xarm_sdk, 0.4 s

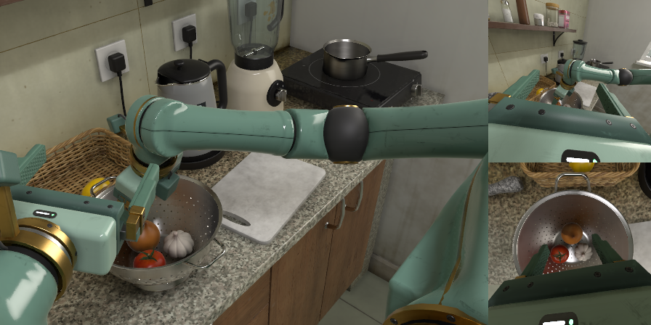R 587 57 142, 38 -1 -93, 20 -98 9, 82. L 435 206 384, 57 -82 -7, -82 -56 -13, 110. Camera 63 401 678, 52 -61 -59, -76 -65 0
right.set_servo_cartesian([587.3, 56.5, 142.1, 174.5, -21.5, 13.5])
right.set_gripper_position(634)
left.set_servo_cartesian([434.5, 206.4, 384.2, -117.8, -81.3, -117.6])
left.set_gripper_position(850)

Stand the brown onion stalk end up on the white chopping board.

right.set_servo_cartesian([589.4, 54.9, 135.7, 174.9, -21.9, 13.4])
left.set_servo_cartesian([434.2, 206.2, 384.1, -117.5, -81.3, -117.9])
